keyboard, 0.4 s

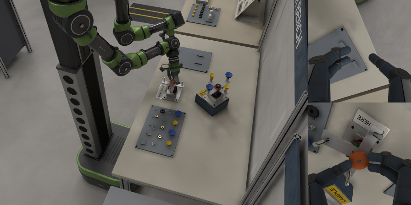R 122 1259 1232, 0 100 0, -32 0 95, 26, tips 0 -22 129, 12 21 130, -12 22 130. L 99 1254 1575, 0 100 0, -66 0 75, 36, tips 0 27 145, 12 -26 147, -12 -26 146. Base. Camera 1374, 1 76 65, 100 -1 0

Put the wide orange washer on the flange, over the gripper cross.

R> x6 L> x1
